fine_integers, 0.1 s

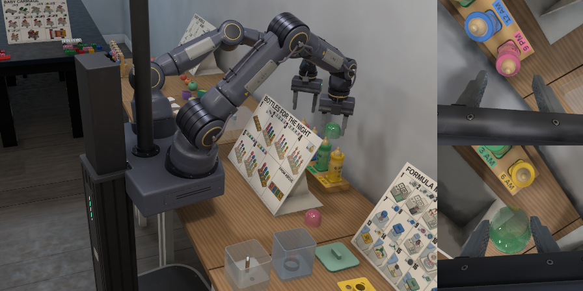R 568 -202 251, 0 0 -100, 72 -70 0, 55. L 662 65 213, 1 0 -100, -64 77 0, 62. Base. Camera -496 -1266 954, 44 76 -47, 87 -49 3
56773,-20172,25101,-28937,-12203,1,5512,66218,6495,21262,-10736,29460,-11,6245,0,0,0

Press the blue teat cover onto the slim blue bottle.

57203,-19519,24755,-29009,-12010,15,4707,63874,6223,25576,-10748,29482,16,6245,-10,-5,1
